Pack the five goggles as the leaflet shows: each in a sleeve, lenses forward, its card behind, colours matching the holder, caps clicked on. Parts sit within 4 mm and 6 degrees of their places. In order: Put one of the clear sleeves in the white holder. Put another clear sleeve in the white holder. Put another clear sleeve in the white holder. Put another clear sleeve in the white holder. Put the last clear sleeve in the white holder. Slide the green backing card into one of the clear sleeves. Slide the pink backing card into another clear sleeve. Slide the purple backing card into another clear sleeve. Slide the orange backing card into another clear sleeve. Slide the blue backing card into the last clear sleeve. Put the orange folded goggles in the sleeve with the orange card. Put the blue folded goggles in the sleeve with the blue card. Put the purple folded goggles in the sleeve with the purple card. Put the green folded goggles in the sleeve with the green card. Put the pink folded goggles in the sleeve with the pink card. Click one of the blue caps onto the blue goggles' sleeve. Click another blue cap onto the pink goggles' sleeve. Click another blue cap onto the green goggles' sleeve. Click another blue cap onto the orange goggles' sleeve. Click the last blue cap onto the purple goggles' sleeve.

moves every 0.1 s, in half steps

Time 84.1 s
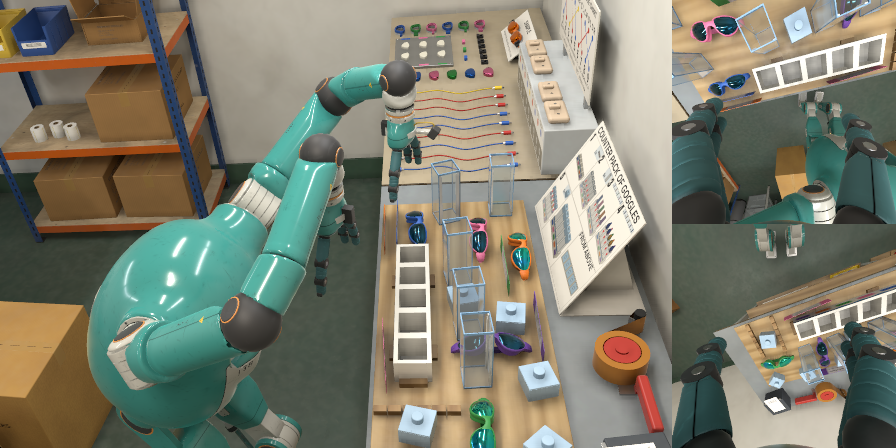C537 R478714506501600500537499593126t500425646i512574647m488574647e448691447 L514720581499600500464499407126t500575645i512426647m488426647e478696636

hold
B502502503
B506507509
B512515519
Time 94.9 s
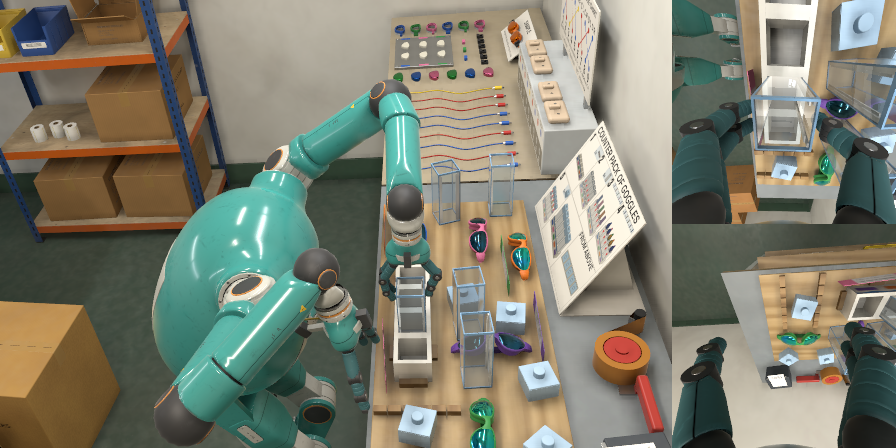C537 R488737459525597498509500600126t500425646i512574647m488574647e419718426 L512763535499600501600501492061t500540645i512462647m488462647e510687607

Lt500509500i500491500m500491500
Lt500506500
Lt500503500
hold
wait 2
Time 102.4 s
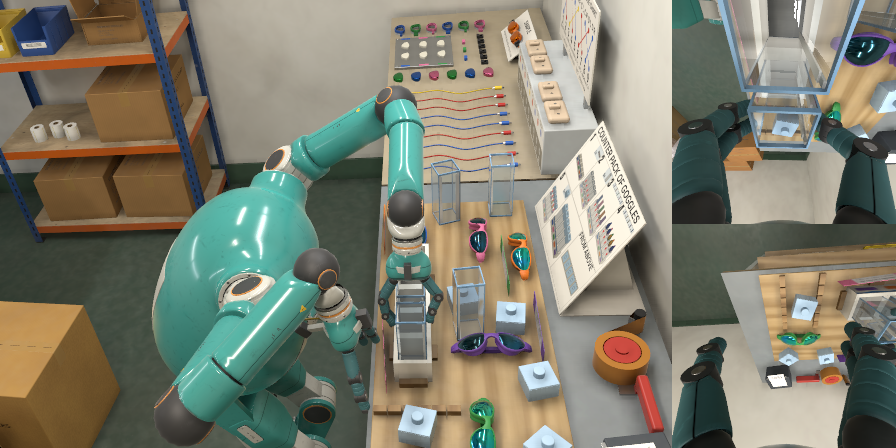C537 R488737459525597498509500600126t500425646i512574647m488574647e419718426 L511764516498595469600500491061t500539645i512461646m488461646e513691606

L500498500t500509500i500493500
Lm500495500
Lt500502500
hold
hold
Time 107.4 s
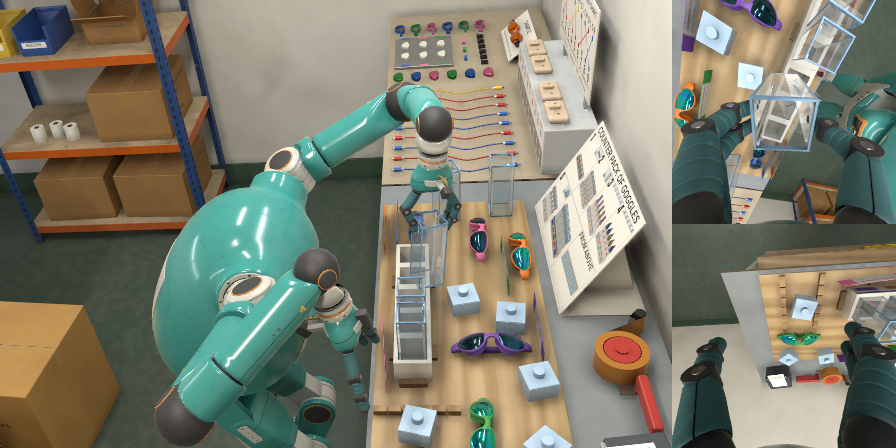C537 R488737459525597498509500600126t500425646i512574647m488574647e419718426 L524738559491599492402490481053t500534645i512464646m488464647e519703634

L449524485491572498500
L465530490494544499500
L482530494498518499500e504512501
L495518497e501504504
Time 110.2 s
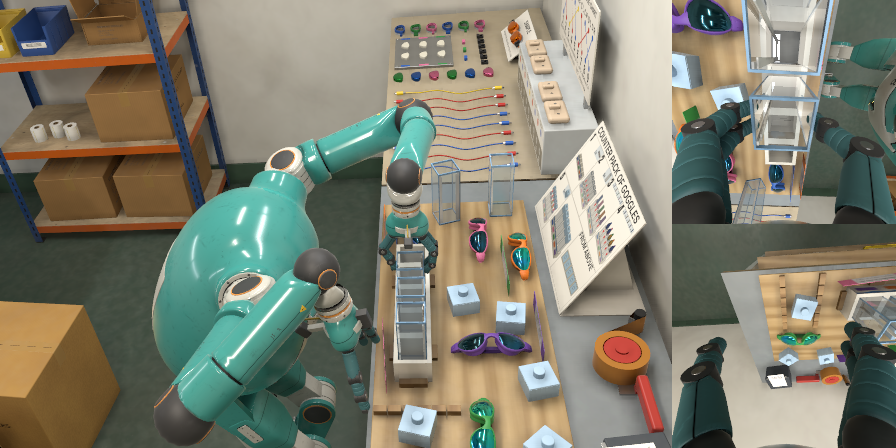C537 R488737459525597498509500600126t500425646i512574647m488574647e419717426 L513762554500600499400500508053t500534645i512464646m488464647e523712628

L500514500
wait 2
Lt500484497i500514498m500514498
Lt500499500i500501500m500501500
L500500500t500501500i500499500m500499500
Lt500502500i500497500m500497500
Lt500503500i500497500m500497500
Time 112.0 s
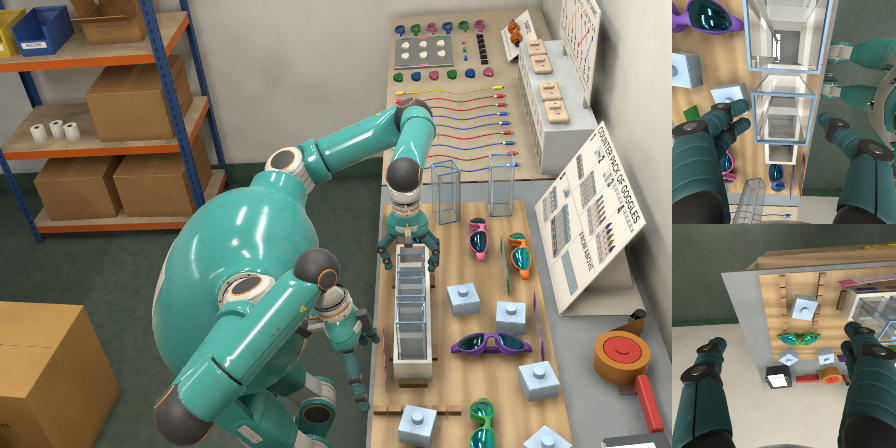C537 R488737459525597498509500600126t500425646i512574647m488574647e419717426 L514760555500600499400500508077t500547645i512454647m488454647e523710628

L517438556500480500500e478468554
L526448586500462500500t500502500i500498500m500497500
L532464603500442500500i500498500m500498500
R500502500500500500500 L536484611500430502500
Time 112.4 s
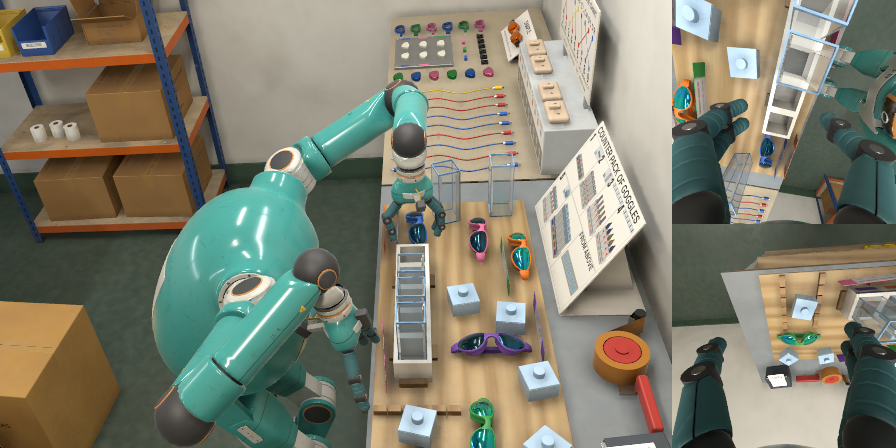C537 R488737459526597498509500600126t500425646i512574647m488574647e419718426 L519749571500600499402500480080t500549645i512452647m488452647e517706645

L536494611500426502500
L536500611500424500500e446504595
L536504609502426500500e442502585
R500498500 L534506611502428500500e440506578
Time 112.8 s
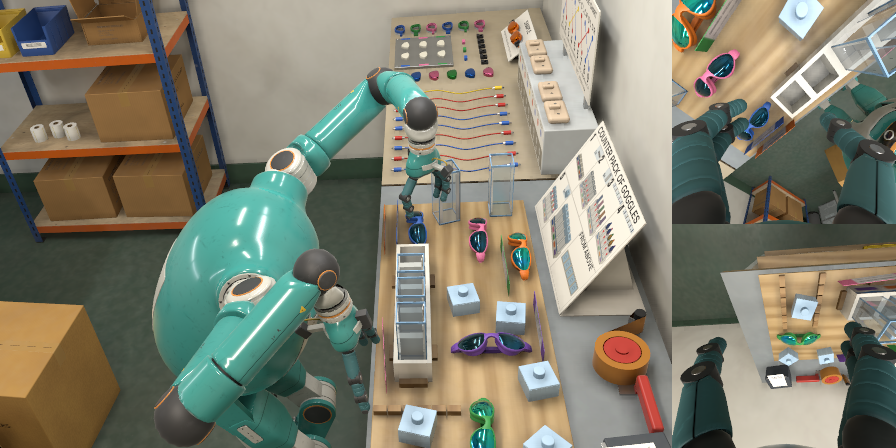C537 R488737459526597498509500600126t500425646i512574647m488574647e419718426 L527748595500600499428499431081t500549645i512452647m488452647e506707665

L536506611500426500500e442512569
L536506611500426500500e442512561
L536508611502428501500
L534508609502428500500
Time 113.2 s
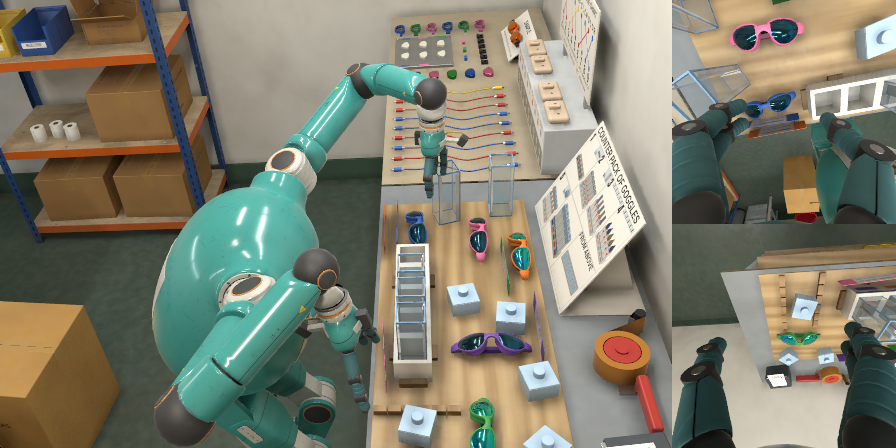C537 R488737459526597498509500600126t500425646i512574647m488574647e419718426 L534750620500600499475499403081t500549645i512452647m488452647e493709679

L533506605500430500500
L531506597500442500500
L528506584502460500500
L522504567502478500500
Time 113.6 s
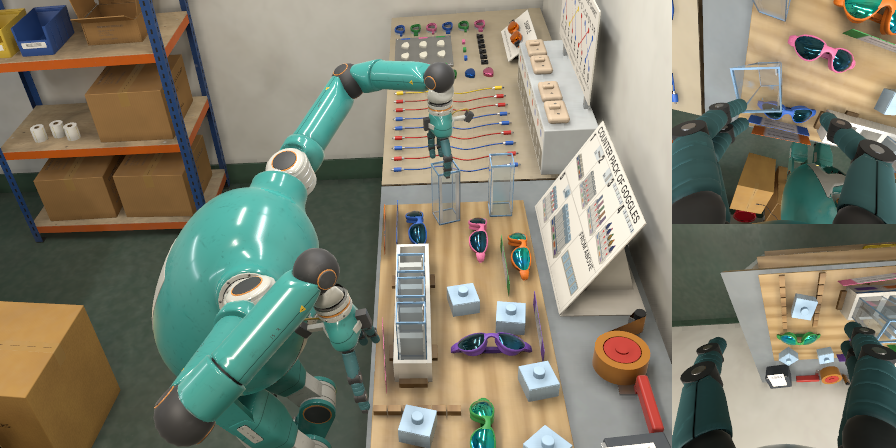C537 R488737459526597498509500600126t500425646i512574647m488574647e419718426 L541751640500600499518499402081t500549645i512452647m488452647e485712686

L515502548502490500500
L511502528
hold
L500500502500500500500
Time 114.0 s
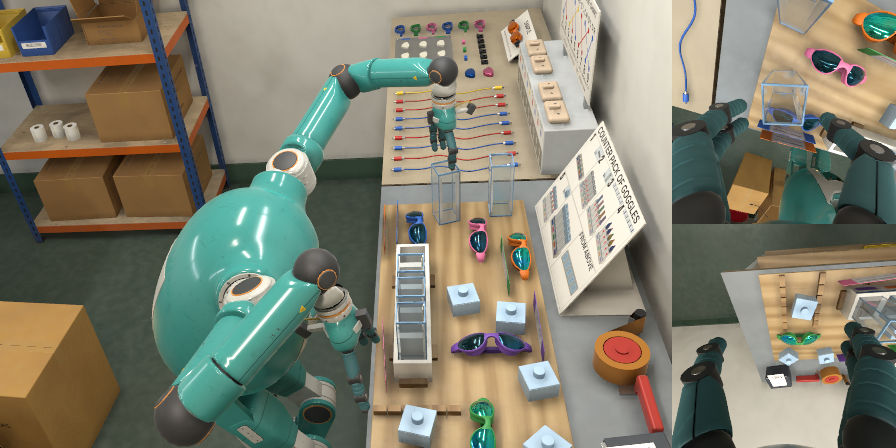C537 R488737459526597498509500600126t500425646i512574647m488574647e419718426 L544752648500600500522500403081t500549645i512452647m488452647e483713687

hold
hold
L500526500
L500550500500502500500
L499552502
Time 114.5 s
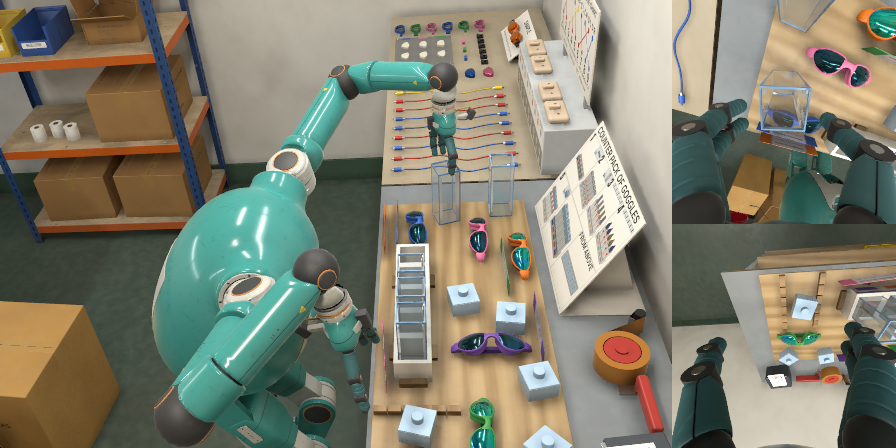C537 R488737459526597498509500600126t500425646i512574647m488574647e419718426 L543757648500600500522500402081t500549645i512452647m488452647e483714688

L500540500t500495500i500504500m500504500
L500528500t500487500i500512500m500512500
L500518500
L500508500t500491500i500512500m500512500
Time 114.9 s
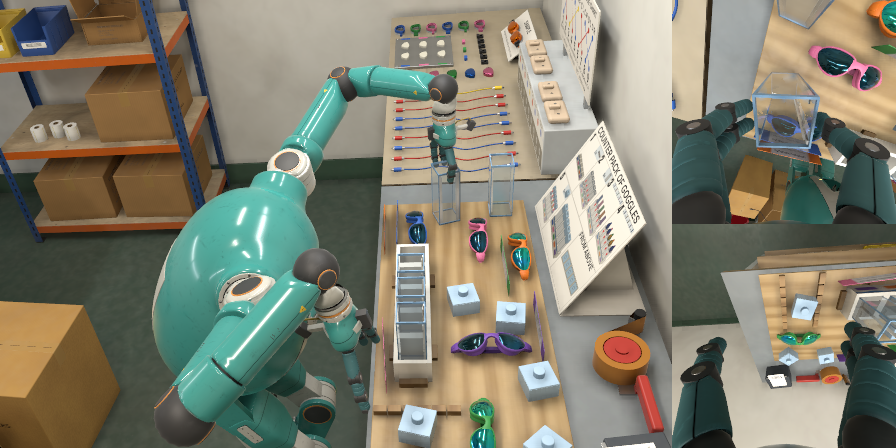C537 R488737459526597498509500600126t500425646i512574647m488574647e419718426 L543764648500600500522500402062t500539645i512460647m488460647e482715688

L500498500t500497500i500503500m500503500
L500478498t500486497i500510498m500510498
L499454494500498500500t500473493i500518496m500518496e503484493
L490434476500488500500t500467489i500524494m500524494
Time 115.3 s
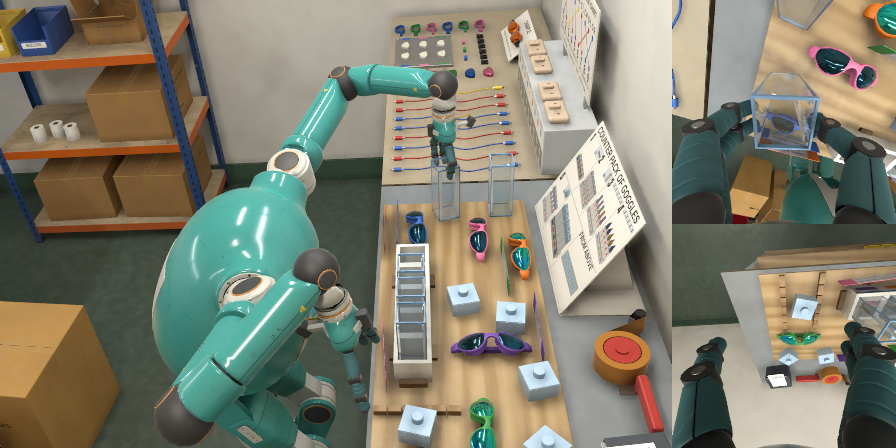C537 R488737459526597498509500600126t500425646i512574647m488574647e419718426 L543759647500600500522500403054t500536645i512464646m488465646e482714688

L482424451499476502500i500524494
L474434426497460505500t500467489i500527493m500527493
L468448409497448505500
L464464398497442507500
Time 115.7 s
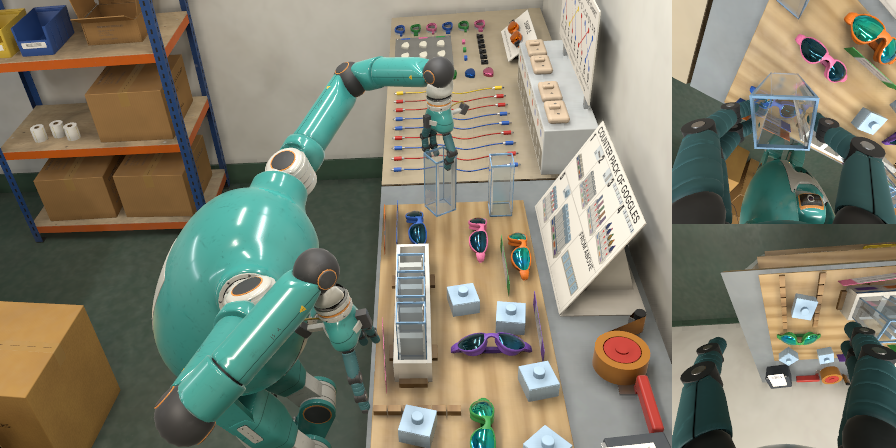C537 R488737459526597498509500600126t500425646i512574647m488574647e419718426 L538745633498600498548499412053t500535645i512464646m488465646e488709683

L461476394497440507500e538472460
L460484392497438507500e537470456
L462488392497438507500e538472452
L462492392498440509500t500469490i500526494m500526494e539472448
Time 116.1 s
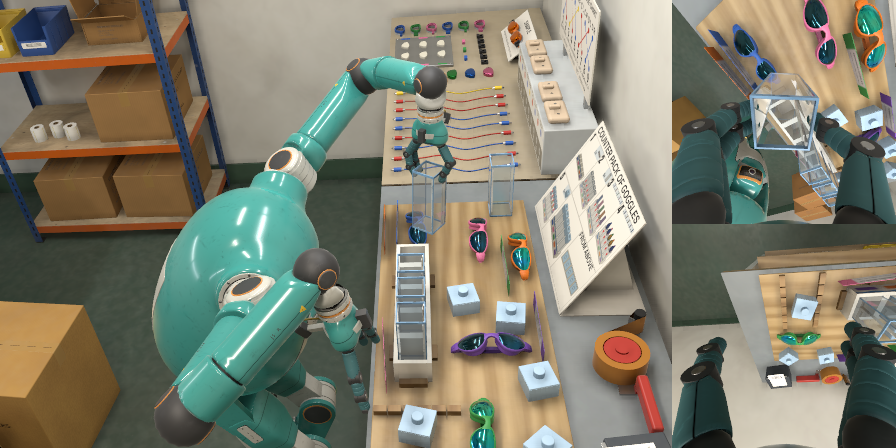C537 R488737459526597498509500600126t500425646i512574647m488574647e419718426 L529741609495600496582502442053t500535645i512464646m488465646e496703673

L462492392498440509500e538470442
L464496398498444509500e531470441
L466502405498450509500
L471506420499464506500
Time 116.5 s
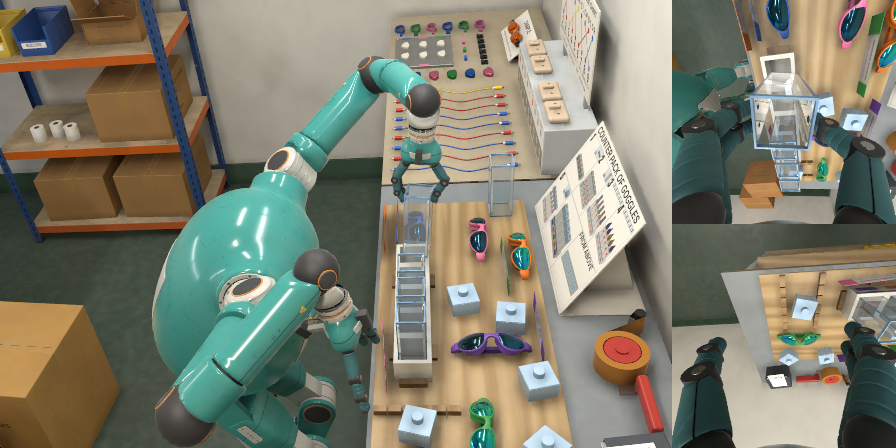C537 R488737459526597498509500600126t500425646i512574647m488574647e419718426 L521740587491599493598508480053t500535645i512464646m488465646e504697660

L477514436499478504500
L486522458499488502500
L493522479
L498514492
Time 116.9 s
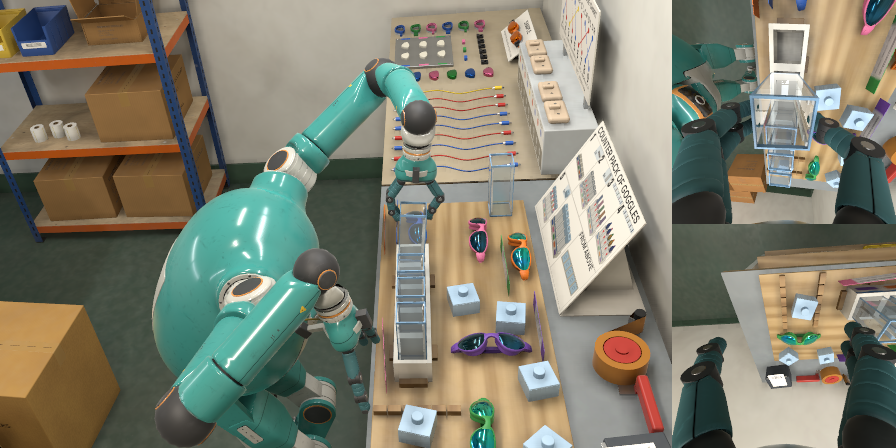C537 R488737459526597498509500600126t500425646i512574647m488574647e419718426 L518744577490599492599509491053t500535645i512464646m488465646e507696654

hold
hold
hold
L501510498
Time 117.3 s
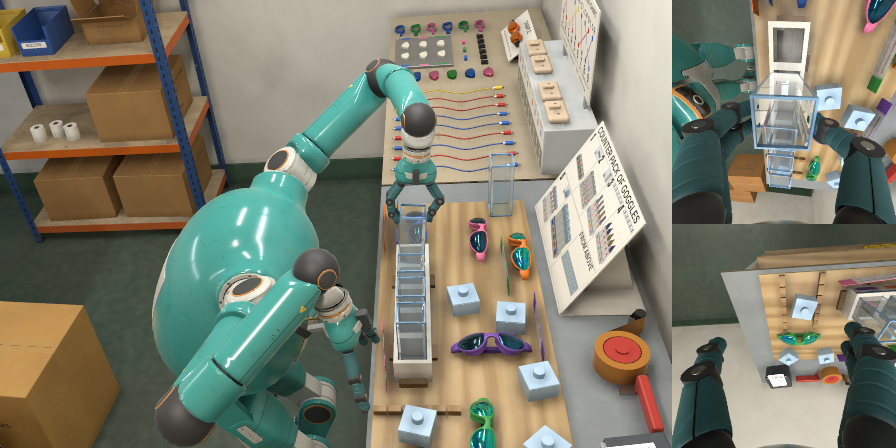C537 R488737459526597498509500600126t500425646i512574647m488574647e419718426 L518745577490599492599509491053t500535645i512464646m488465646e508696654

L503520495502500500500
L503520495
L502512500
L505506505
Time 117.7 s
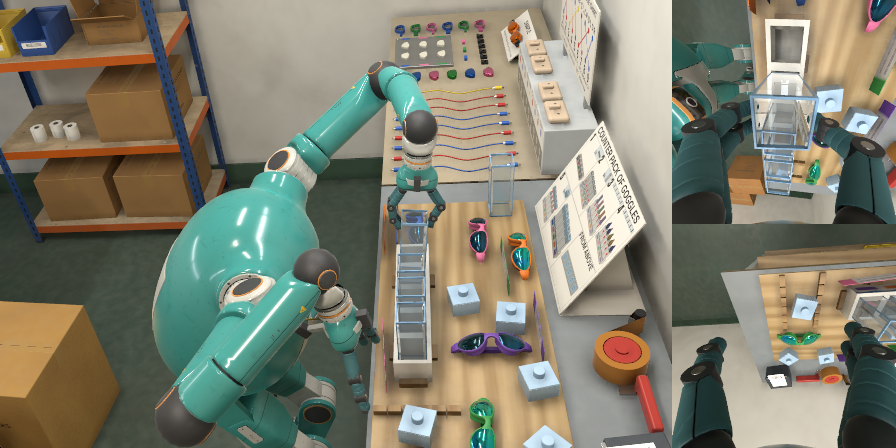C537 R488737459526597498509500600126t500425646i512574647m488574647e419718426 L518749576490599493599509491053t500535645i512464646m488465646e509697653

L508502506
L497502497505500495500
L487504487510500489500
L481506482511500487500
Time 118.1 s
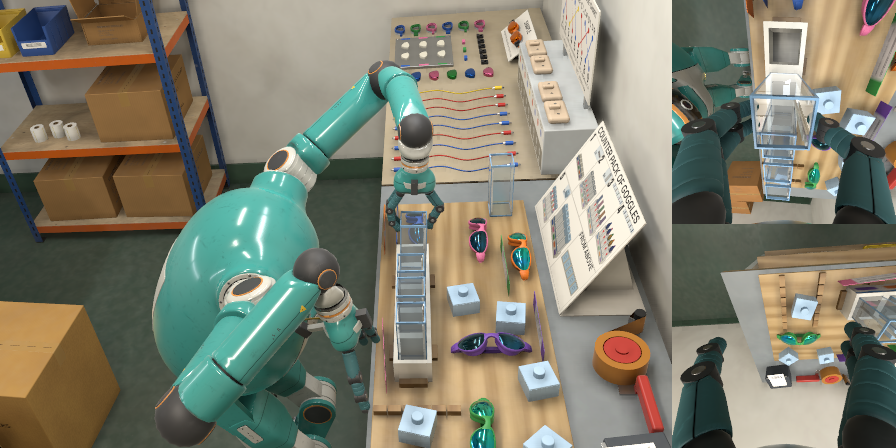C537 R488737459526597498509500600126t500425646i512574647m488574647e419718426 L517749575495600497599505491053t500535645i512464646m488465646e509696651

L482510486509500488500
L489522490506500490500
L495536497
L500546498500500500500e508510498
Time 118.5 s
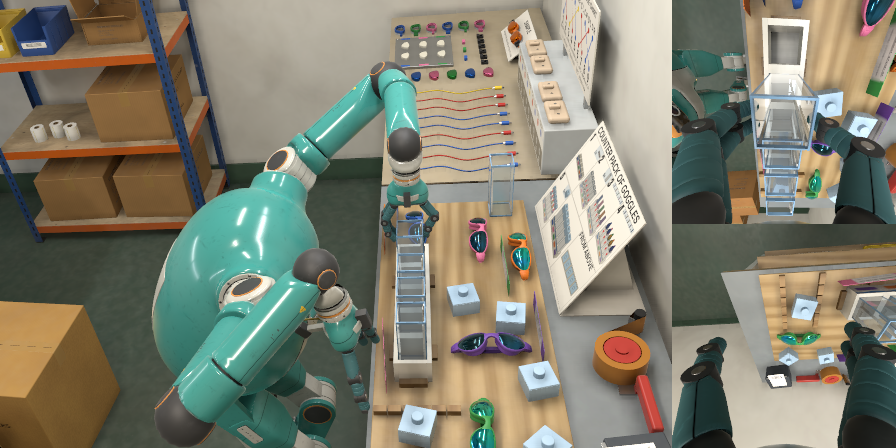C537 R488737459526597498509500600126t500425646i512574647m488574647e419718426 L515755574500600501600500491053t500535645i512464646m488465646e510695647

L500546500
L500538500
L500528500
L500516500
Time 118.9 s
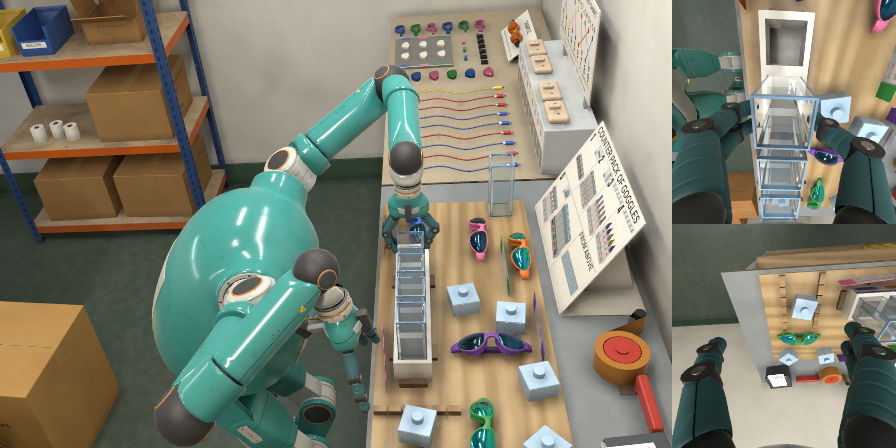C537 R488737459526597498509500600126t500425646i512574647m488574647e419718426 L515763573499600501600501491053t500535645i512464646m488465646e512698647

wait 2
Lt500484497i500513498m500513498
L500500500t500499500i500501500m500501500
Lt500501500i500499500m500499500
Lt500502500i500497500m500497500
Lt500503500i500496500m500496500
Lt500508500i500492500m500492500
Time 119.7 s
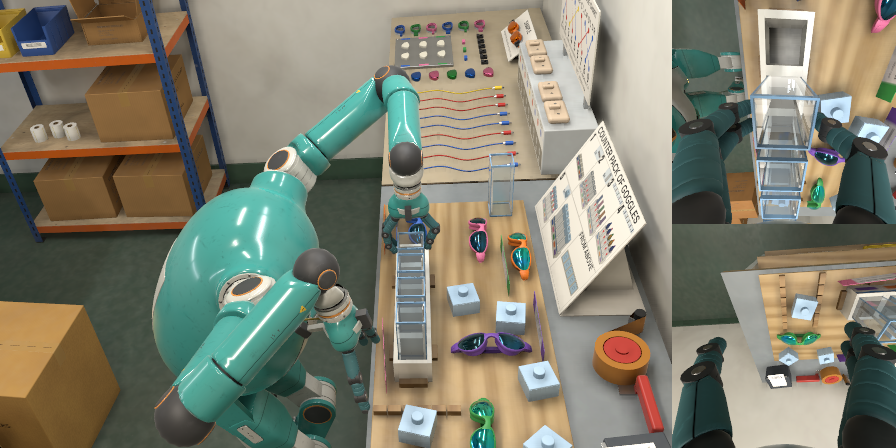C537 R488737459526597498509500600126t500425646i512574647m488574647e419718426 L515763573500600501600500491060t500538645i512461647m488462647e512698647

Lt500510500i500492500m500492500
Lt500507500
hold
hold
hold
